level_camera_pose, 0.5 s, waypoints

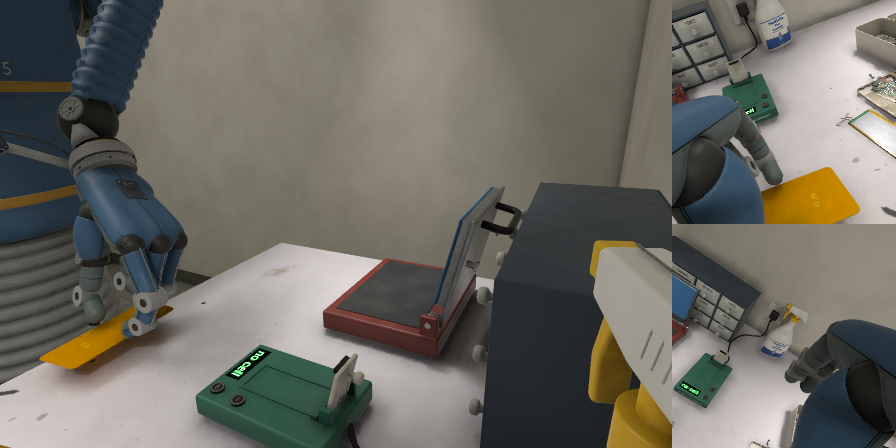R -358 -72 359, 0 100 0, 87 0 -50, 154, tips 26 -17 196, 37 167 199, 7 168 200, -22 168 194. L -314 288 500, -16 97 -20, -87 -4 50, 33, tips 30 -34 183, 30 -114 181, 11 -72 102, -18 -69 90. Camera 328, -1 29 96, 100 3 0
R410482340500600500587500450154t500500500i500500500m500500500r500500500 L422572375484597480413496550033t500500500i500500500m500500500r500500500

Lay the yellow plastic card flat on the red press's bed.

R411482340500600500587500450154 L466561388483597480413495550018t500495499i500505499
